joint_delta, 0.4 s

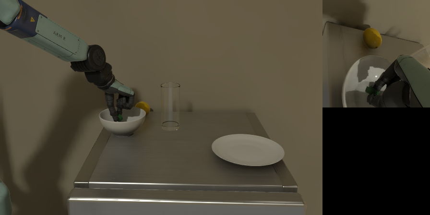R joints -13 28 75 118 -42 22 15, 89 464 60, 0 0 -100, -12 99 0, 0, tips 15 36 125, 17 51 125, 7 45 64, -10 42 58, -22 41 52. Camera 948 -120 449, -70 63 -33, 67 74 -1

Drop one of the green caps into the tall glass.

R541512563465529558457500t501511496i501497498m500500500r500500500l501499500
